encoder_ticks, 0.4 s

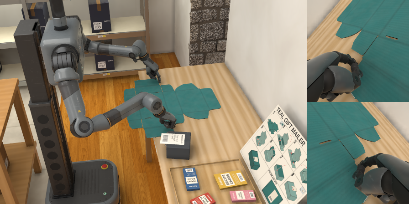R joints 5 37 -23 109 32 -68 10, 516 -233 819, -14 -5 -99, 92 37 -15, 0, tips 36 78 95, 30 111 121, 6 40 65, -13 38 59. L joints 0 43 -20 112 34 -67 13, 497 282 821, -16 6 -98, -94 29 17, 0, tips 35 -77 95, 29 -110 121, 6 -40 65, -13 -37 59. Torso joints 699. Base. Camera 320 -1680 2021, 8 81 -57, 99 -12 -3
2102,2473,1784,3294,2410,1273,2165,0,36,78,95,30,111,121,6,40,65,-13,38,59,2050,2539,1823,3325,2435,1281,2192,0,35,-77,95,29,-110,121,6,-40,65,-13,-37,59,699,0,0,2048

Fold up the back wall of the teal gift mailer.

2099,2474,1783,3297,2409,1264,2171,0,36,78,95,30,109,121,6,40,65,-13,37,60,2049,2541,1821,3327,2437,1274,2193,0,35,-78,94,30,-107,122,6,-40,65,-13,-37,60,699,0,0,2048
